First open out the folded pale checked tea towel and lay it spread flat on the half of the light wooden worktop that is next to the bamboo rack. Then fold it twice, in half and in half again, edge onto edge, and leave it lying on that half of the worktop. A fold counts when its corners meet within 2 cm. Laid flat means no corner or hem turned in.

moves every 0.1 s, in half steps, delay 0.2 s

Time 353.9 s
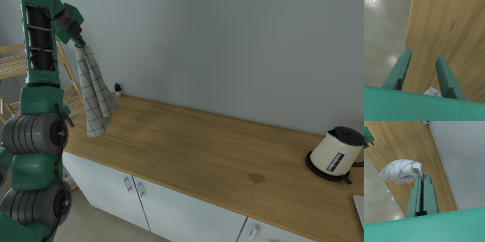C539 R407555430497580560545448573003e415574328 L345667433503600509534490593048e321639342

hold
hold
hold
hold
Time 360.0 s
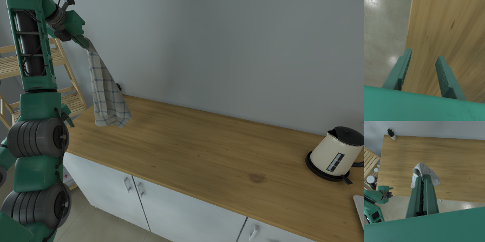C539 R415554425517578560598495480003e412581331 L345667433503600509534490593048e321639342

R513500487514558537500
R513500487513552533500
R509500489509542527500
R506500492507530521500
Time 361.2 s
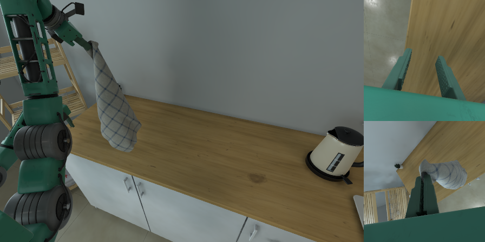C539 R418554421523577560565534432003e411585333 L345667433503600509534490593048e321639342

hold
hold
hold
hold
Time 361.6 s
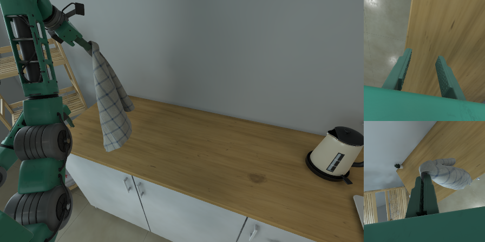C539 R419554421523577560565534432003e411586333 L345667433503600509534490593048e321639342

hold
hold
hold
hold
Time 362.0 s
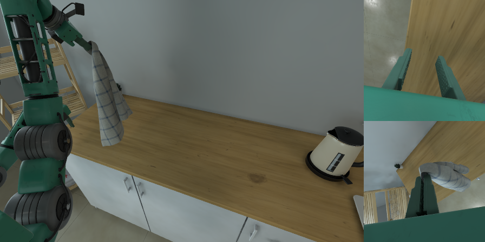C539 R419554421523577560565534432003e411586333 L345667433503600509534490593048e321639342

hold
hold
hold
hold
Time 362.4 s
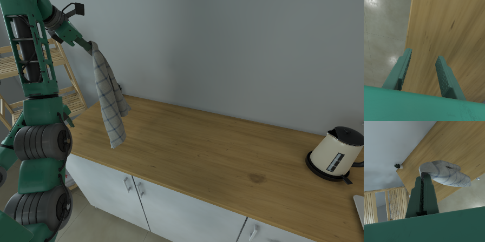C539 R419554421523577560565534432003e411586333 L345667433503600509534490593048e321639342

hold
hold
hold
hold
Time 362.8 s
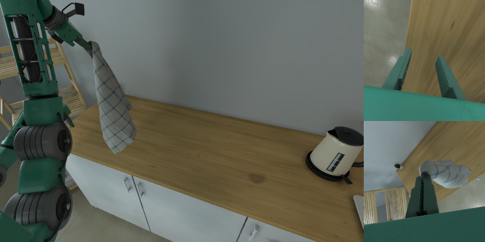C539 R419554421523577560565534432003e411586333 L345667433503600509534490593048e321639342

hold
hold
hold
hold
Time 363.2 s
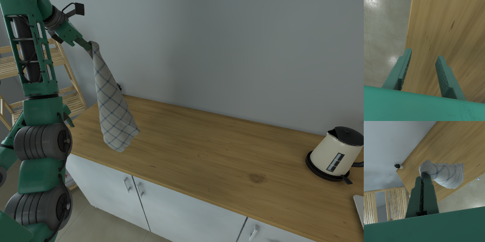C539 R419554421523577560565534432003e411586333 L345667433503600509534490593048e321639342

hold
hold
hold
hold
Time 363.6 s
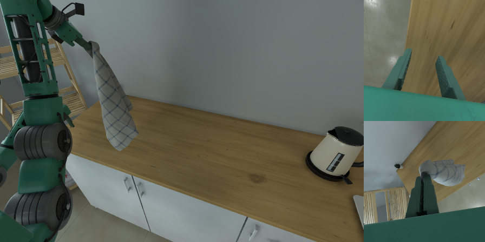C539 R419554421523577560565534432003e411586333 L345667433503600509534490593048e321639342

hold
hold
hold
hold
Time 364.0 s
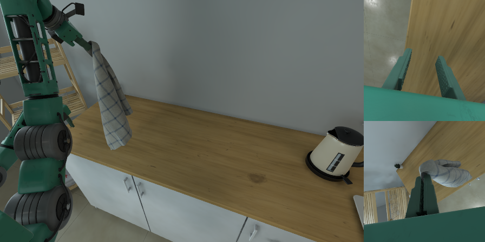C539 R419554421523577560565534432003e411586333 L345667433503600509534490593048e321639342

hold
hold
hold
hold
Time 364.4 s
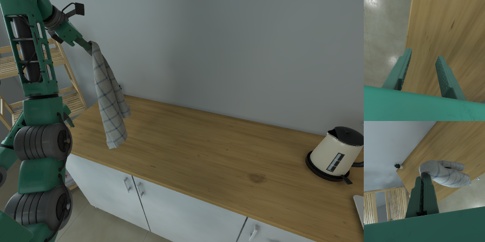C539 R419554421523577560565534432003e411586333 L345667433503600509534490593048e321639342

hold
hold
hold
hold
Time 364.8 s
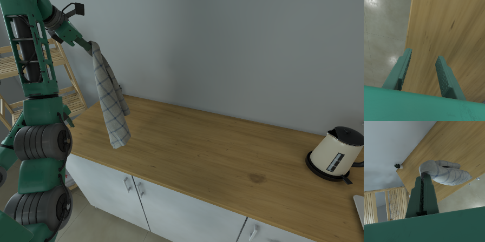C539 R419554421523577560565534432003e411586333 L345667433503600509534490593048e321639342

hold
hold
hold
hold
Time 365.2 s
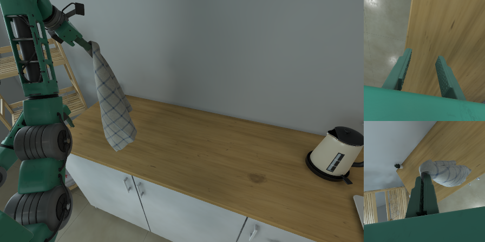C539 R419554421523577560565534432003e411586333 L345667433503600509534490593048e321639342

hold
hold
hold
hold
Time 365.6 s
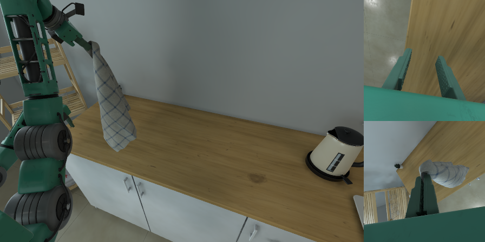C539 R419554421523577560565534432003e411586333 L345667433503600509534490593048e321639342

hold
hold
hold
hold
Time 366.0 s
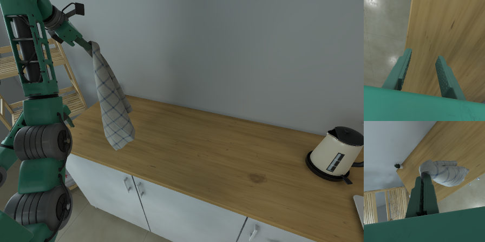C539 R419554421523577560565534432003e411586333 L345667433503600509534490593048e321639342

hold
hold
hold
hold
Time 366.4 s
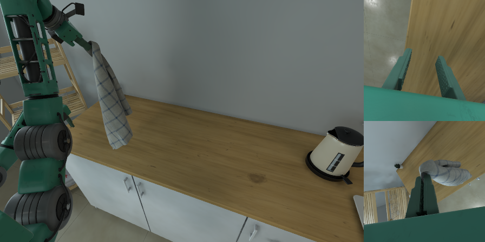C539 R419554421523577560565534432003e411586333 L345667433503600509534490593048e321639342

hold
hold
hold
hold
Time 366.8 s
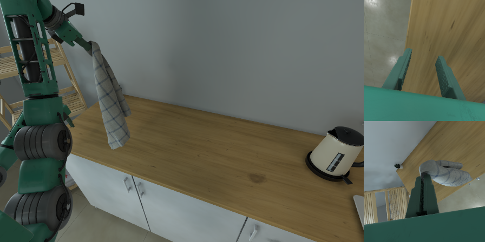C539 R419554421523577560565534432003e411586333 L345667433503600509534490593048e321639342

hold
hold
hold
hold
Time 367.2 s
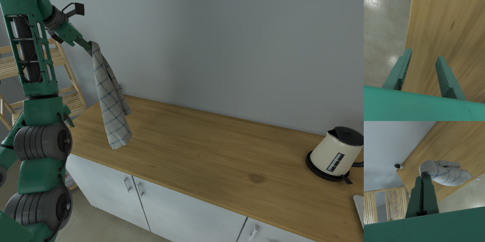C539 R419554421523577560565534432003e411586333 L345667433503600509534490593048e321639342

hold
hold
hold
hold
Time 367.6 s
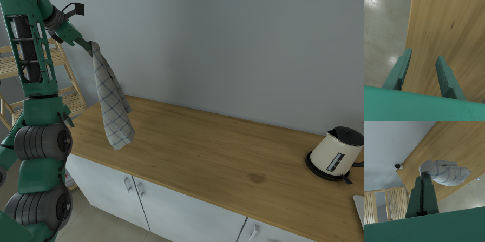C539 R419554421523577560565534432003e411586333 L345667433503600509534490593048e321639342

hold
hold
hold
hold
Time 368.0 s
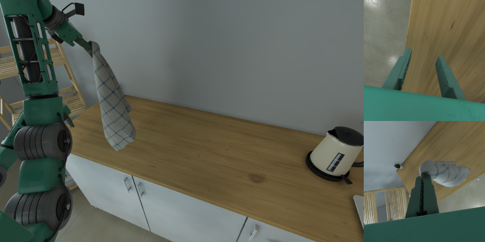C539 R419554421523577560565534432003e411586333 L345667433503600509534490593048e321639342

hold
hold
hold
hold
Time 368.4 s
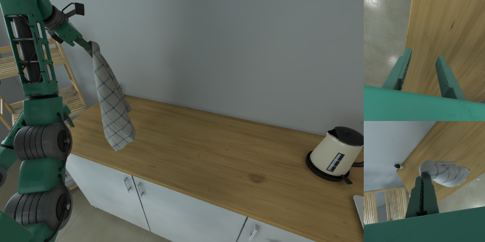C539 R419554421523577560565534432003e411586333 L345667433503600509534490593048e321639342

hold
hold
hold
hold
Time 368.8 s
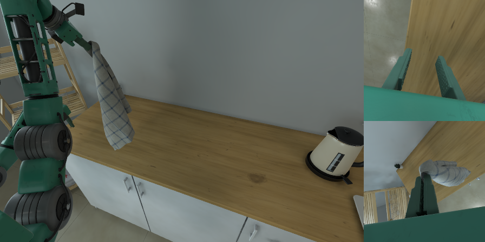C539 R419554421523577560565534432003e411586333 L345667433503600509534490593048e321639342

hold
hold
hold
hold
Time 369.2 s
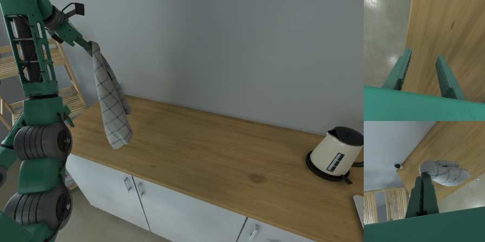C539 R419554421523577560565534432003e411586333 L345667433503600509534490593048e321639342

hold
hold
hold
hold
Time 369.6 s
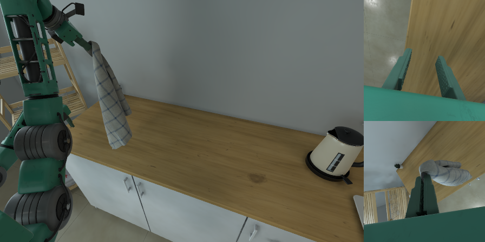C539 R419554421523577560565534432003e411586333 L345667433503600509534490593048e321639342

hold
hold
hold
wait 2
R498500499498498493500
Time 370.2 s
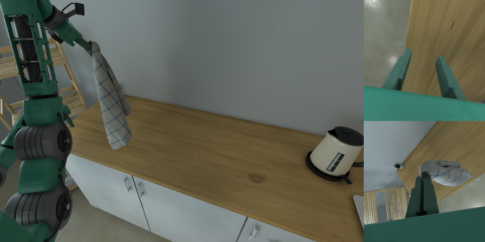C539 R419554421523577560565534432003e411586333 L345667433503600509534490593048e321639342

R497500498494496488500
R494500498490494480500
R492500497487492475500
R492502497487492472500
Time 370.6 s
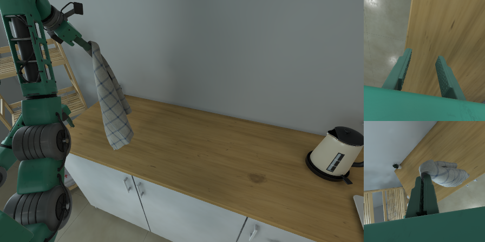C539 R418554420526577558569528433003e409584332 L345667433503600509534490593048e321639342

R491502495485492470500
R492500497485492470500
R491500495485490470500
R492500497486490469500
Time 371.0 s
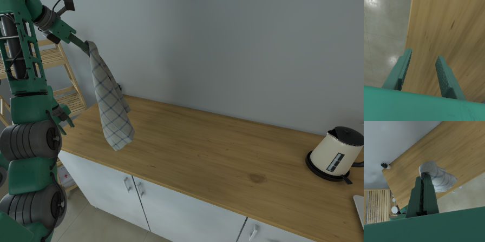C539 R416554420539576552576505435003e404580329 L345667433503600509534490593048e321639342

R490500497486490469500
R490500497485490470500
R500500500500500500500
hold
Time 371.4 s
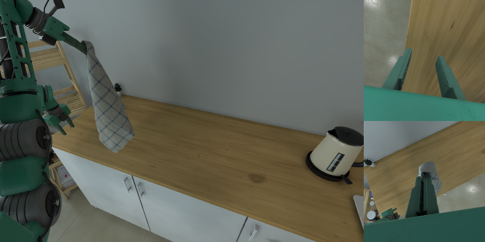C539 R416555419551572547579482441003e401580328 L344667433503600509534490593048e321639342

R501496498503502502500
hold
hold
hold
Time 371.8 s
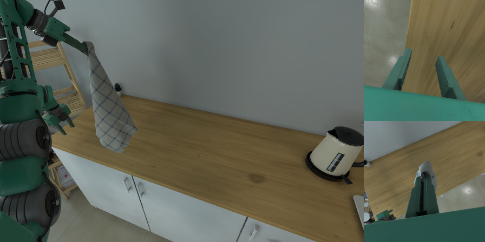C539 R416555419551572547578484440003e401580328 L345667433503600509534490593048e321639342

hold
hold
hold
hold
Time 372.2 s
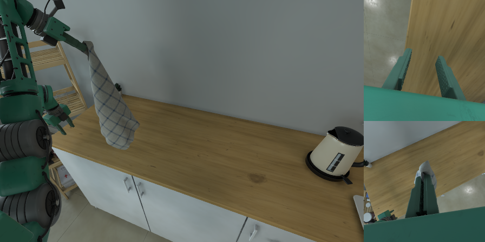C539 R416555419551572547578484440003e401580328 L345667433503600509534490593048e321639342

hold
hold
hold
hold
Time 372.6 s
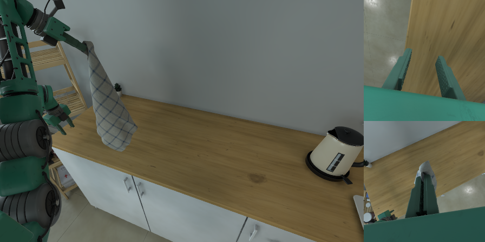C539 R416555419551572547578484440003e401580328 L345667433503600509534490593048e321639342

hold
hold
hold
hold
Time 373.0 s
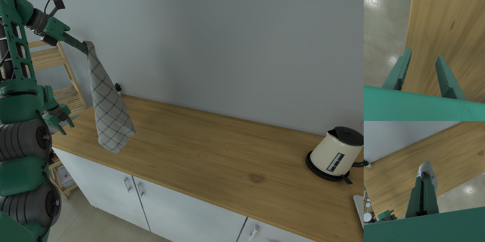C539 R416555419551572547578484440003e401580328 L345667433503600509534490593048e321639342

hold
hold
hold
hold
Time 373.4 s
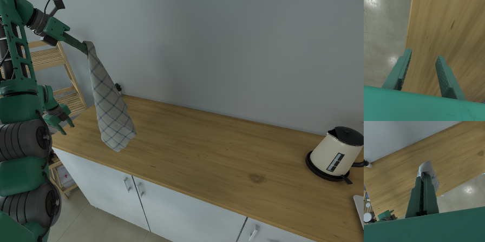C539 R416555419551572547578484440003e401580328 L345667433503600509534490593048e321639342

hold
hold
hold
hold
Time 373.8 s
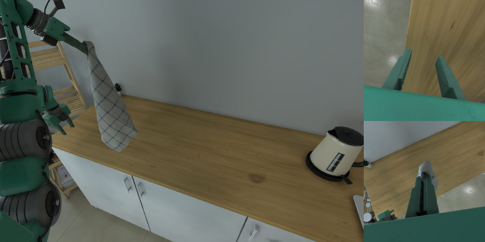C539 R416555419551572547578484440003e401580328 L345667433503600509534490593048e321639342

hold
hold
hold
hold
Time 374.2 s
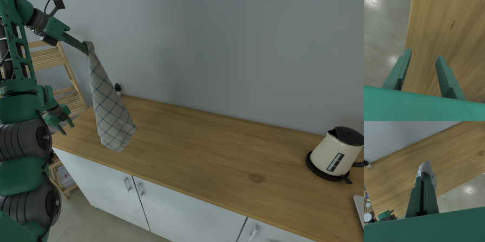C539 R416555419551572547578484440003e401580328 L345667433503600509534490593048e321639342

hold
hold
hold
hold
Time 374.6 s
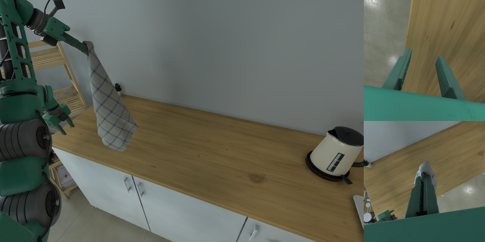C539 R416555419551572547578484440003e401580328 L345667433503600509534490593048e321639342

hold
hold
hold
hold
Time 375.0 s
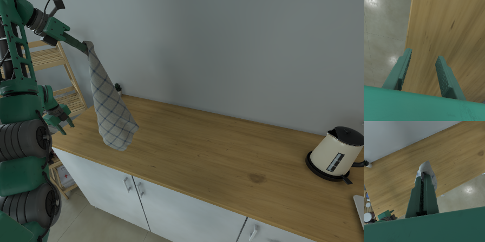C539 R416555419551572547578484440003e401580328 L345667433503600509534490593048e321639342

hold
hold
hold
hold
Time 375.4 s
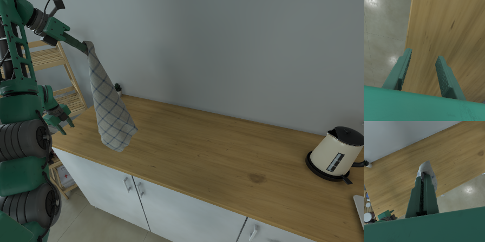C539 R416555419551572547578484440003e401580328 L345667433503600509534490593048e321639342

hold
hold
hold
hold
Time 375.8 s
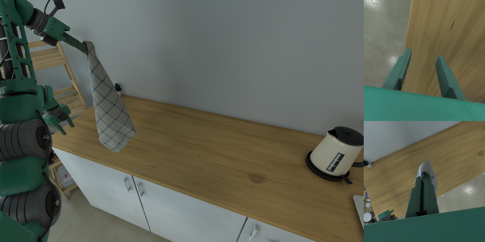C539 R416555419551572547578484440003e401580328 L345667433503600509534490593048e321639342

hold
hold
hold
hold
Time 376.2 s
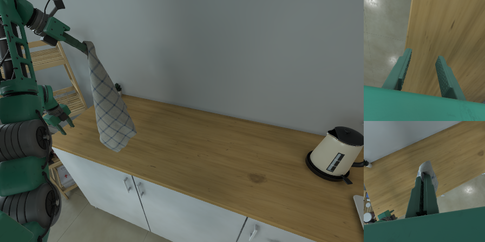C539 R416555419551572547578484440003e401580328 L345667433503600509534490593048e321639342

hold
hold
hold
hold
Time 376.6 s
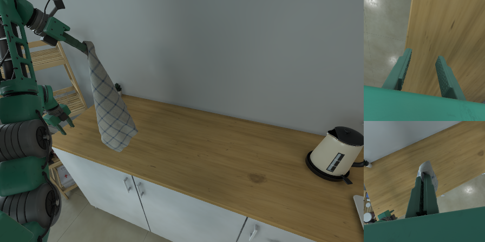C539 R416555419551572547578484440003e401580328 L345667433503600509534490593048e321639342

hold
hold
hold
hold
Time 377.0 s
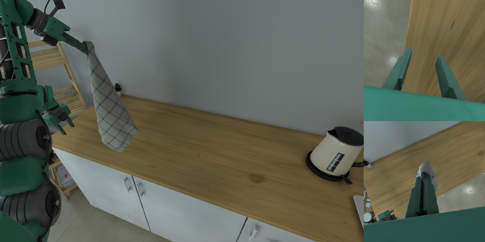C539 R416555419551572547578484440003e401580328 L345667433503600509534490593048e321639342

hold
hold
hold
hold
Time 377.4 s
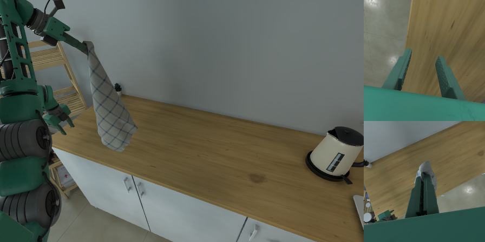C539 R416555419551572547578484440003e401580328 L345667433503600509534490593048e321639342

R517510501499496502500
R538524500498492503500
R560538498496488505500
R572546498496486505500
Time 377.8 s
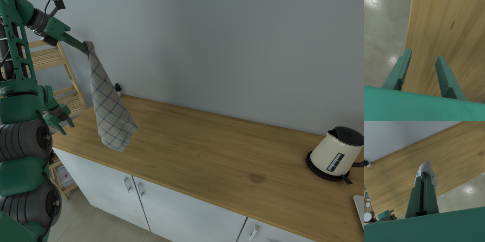C539 R419556419549572548580485441003e404584329 L344667433503600509534490593048e321639342

R582552498496484505500
R585556498496484505500
R585562493495484506500
R580568489492486507500
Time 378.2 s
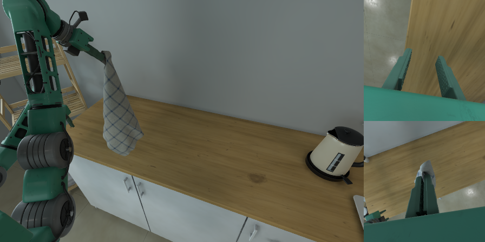C539 R434566419541575552586486451003e415597331 L345667433503600509534490593048e321639342

R576572484488488506500e555544482
R572576480486490505500
R570578479486492505500e544534466
R570578479488492506500
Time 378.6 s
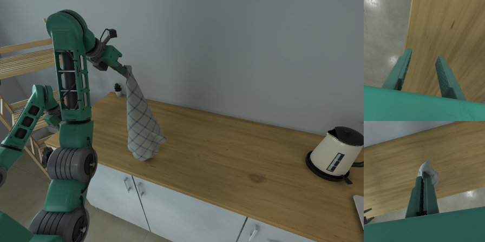C539 R449579417534579551591488459003e425606330 L345667433503600509534490593048e321639342

R570580479488490506500
R570578479486490505500e541534474
R568578477486492505500e535526472
R567578476488492506500
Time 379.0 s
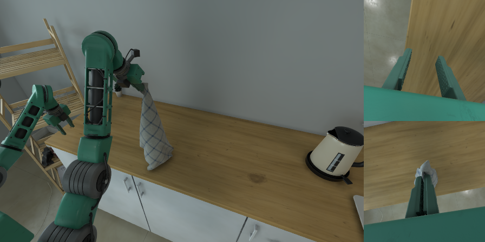C539 R464596412527584546594488467003e434615324 L345667433503600509534490593048e321639342

R568580477486490505500
R568578477486488505500
R567578476486484505500
R564578474488476503500
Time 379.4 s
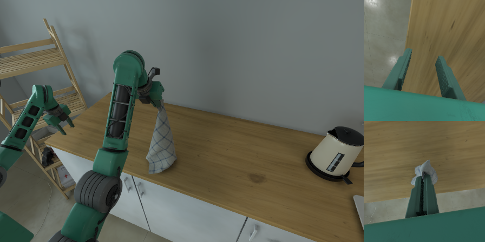C539 R478612407521589539596489474003e442622319 L345667433503600509534490593048e321639342

R562578472488470503500
R562580470488468503500
R562576470488468503500
R562580470488466503500
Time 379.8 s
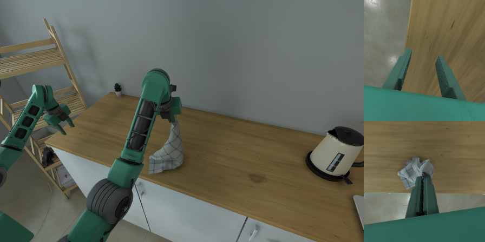C539 R494631400511594533599490495003e451630313 L345667433503600509534490593048e321639342

R562580470488466503500
R562578470487466500500
R560576468487468500500
R559576467488468503500
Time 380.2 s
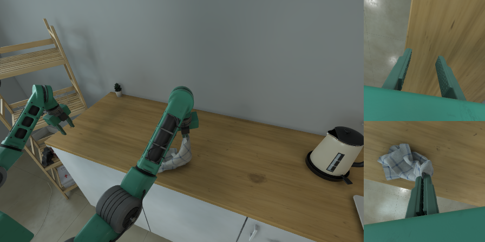C539 R507648394502597525598493520003e458632310 L345667433503600509534490593048e321639342

R551568471490466503500
R541556476493466499500
R533550477494466501500e519494495
R528546477496464502500
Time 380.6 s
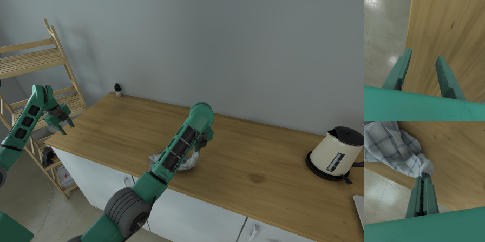C539 R518663387495598517590497544003e464633309 L345667433503600509534490593048e321639342

R527544478496464502500
R526542480497464500500
R527542478497464500500
R526542477497466500500
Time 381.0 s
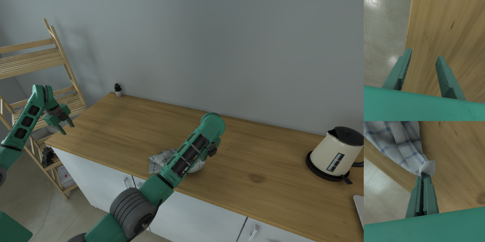C539 R524673383490599511575500566003e467631308 L345667433503600509534490593048e321639342

R523536480497470500500
R520528485497476500500
R513522490497482500500
R508514493499488502500e506502502
